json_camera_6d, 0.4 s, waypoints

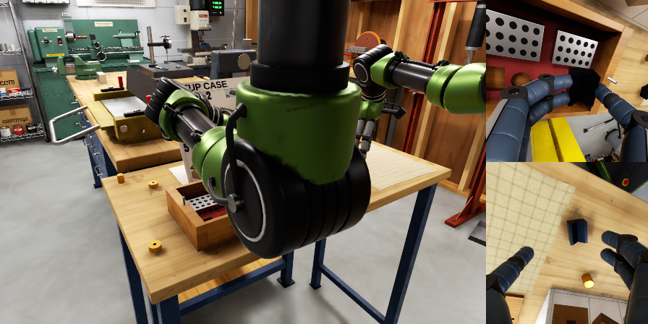R 332 -33 880, -7 95 31, -53 22 -82, 80, tips 0 -49 145, 12 48 147, -12 48 147. L -17 27 721, 26 75 61, 71 -58 41, 26, tips 0 40 146, 12 -2 141, -12 -3 141. Base. Camera 427, 0 -91 -41
{"right": {"position": [0.332, -0.033, 0.880], "rotation": [0.845, 0.221, -0.488, -0.531, 0.224, -0.817], "gripper": 0.080, "thumb": [0.000, -0.049, 0.145], "index": [0.012, 0.048, 0.147], "middle": [-0.012, 0.048, 0.147]}, "left": {"position": [-0.017, 0.027, 0.721], "rotation": [-0.660, -0.325, 0.677, 0.706, -0.578, 0.410], "gripper": 0.026, "thumb": [0.000, 0.040, 0.146], "index": [0.012, -0.002, 0.141], "middle": [-0.012, -0.003, 0.141]}, "base": [0.000, 0.000, 0.000]}

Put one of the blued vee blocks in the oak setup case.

{"right": {"position": [0.332, -0.033, 0.880], "rotation": [0.845, 0.221, -0.488, -0.531, 0.225, -0.817], "gripper": 0.080, "thumb": [0.000, -0.049, 0.146], "index": [0.012, 0.048, 0.147], "middle": [-0.012, 0.048, 0.147]}, "left": {"position": [0.028, 0.064, 0.730], "rotation": [-0.524, -0.361, 0.771, 0.777, -0.573, 0.260], "gripper": 0.011, "thumb": [0.000, 0.013, 0.140], "index": [0.012, 0.013, 0.131], "middle": [-0.012, 0.013, 0.132]}, "base": [0.000, 0.000, 0.000]}
